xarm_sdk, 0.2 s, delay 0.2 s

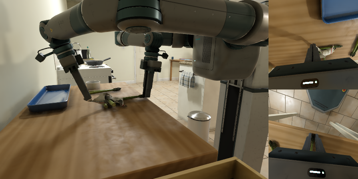R 403 -2 21, 13 2 -99, -28 96 -1, 17. L 661 127 60, -34 -7 -94, 20 -98 0, 2. Base. Camera 539 742 235, -10 -96 -24, -99 11 -2
right.set_servo_cartesian([402.7, -2.4, 21.0, -179.2, 7.7, -163.5])
right.set_gripper_position(114)
left.set_servo_cartesian([660.9, 126.5, 59.9, -179.8, 20.1, 11.8])
left.set_gripper_position(11)
base.move(0.0, 0.0, 0.0)

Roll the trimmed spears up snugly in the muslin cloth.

right.set_servo_cartesian([389.3, -6.0, 22.3, -179.2, 7.6, -163.5])
right.set_gripper_position(97)
left.set_servo_cartesian([661.1, 126.8, 60.0, -179.8, 20.0, 11.8])
left.set_gripper_position(14)
